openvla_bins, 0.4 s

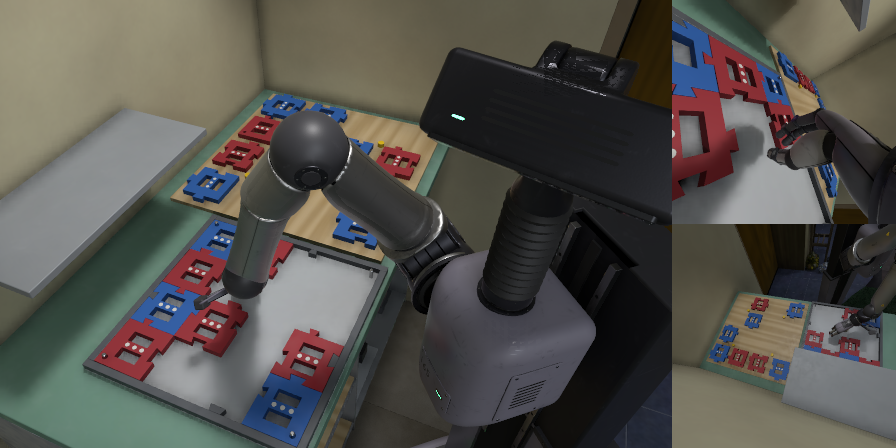R -161 115 1014, 7 60 80, -20 -78 60, 17, tips 14 32 105, 18 62 106, 3 60 105, -8 34 54. Base. Camera 1655, 0 -73 -69

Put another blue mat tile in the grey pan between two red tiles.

94 88 168 128 98 100 53 128 128 128 128 128 128 128 128 128 128 128 128 128 128 128
